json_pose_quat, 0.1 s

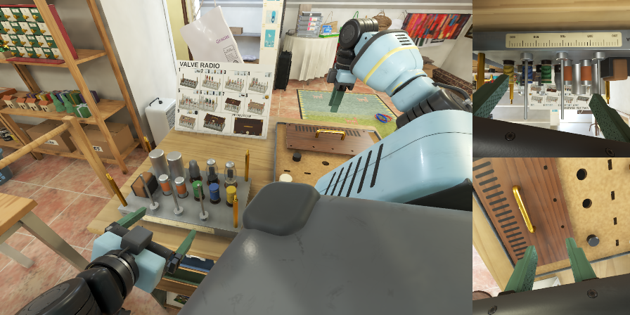R 248 -772 1035, 0 1 -100, -35 94 1, 40. L 411 -169 955, 33 -83 -45, 94 26 20, 110. Base. Head -55 40. Camera 159 -69 1329, 44 -63 -64, -82 -57 0
{"right": {"position": [0.248, -0.772, 1.035], "rotation": [0.001, -0.179, 0.984, 0.006], "gripper": 0.040}, "left": {"position": [0.411, -0.169, 0.955], "rotation": [0.464, 0.557, 0.645, -0.243], "gripper": 0.110}, "base": [0.000, 0.000, 0.000], "head": [-0.959, 0.697]}

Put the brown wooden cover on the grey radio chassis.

{"right": {"position": [0.239, -0.810, 1.021], "rotation": [-0.001, -0.214, 0.977, 0.000]}, "left": {"position": [0.411, -0.170, 0.954]}, "head": [-0.958, 0.697]}
